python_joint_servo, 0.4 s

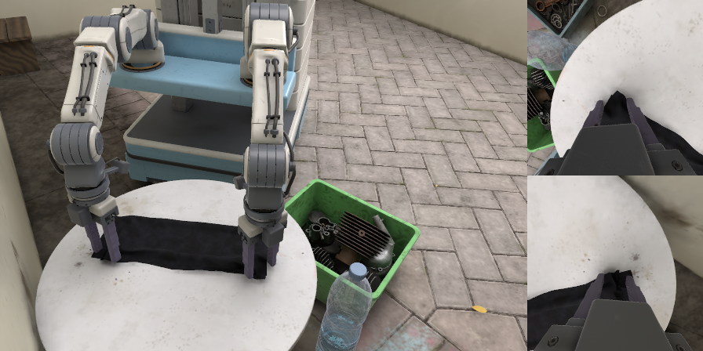R joints -17 69 42 0 66 35, 873 1 340, 6 2 -100, -31 -95 -4, 40. L joints 12 59 63 0 59 35, 834 305 340, 0 0 -100, 74 -67 0, 43. Torso joints 163. Camera 1322 392 960, -77 -14 -62, -21 98 4
right.servo_j([-0.304, 1.197, 0.724, 0.000, 1.153, 0.617])
right.gripper.move(0.040)
left.servo_j([0.214, 1.023, 1.092, 0.001, 1.024, 0.618])
left.gripper.move(0.043)
torso.move(0.163)

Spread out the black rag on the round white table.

right.servo_j([-0.302, 1.199, 0.712, 0.000, 1.165, 0.615])
right.gripper.move(0.045)
left.servo_j([0.213, 1.018, 1.090, 0.001, 1.031, 0.618])
left.gripper.move(0.045)
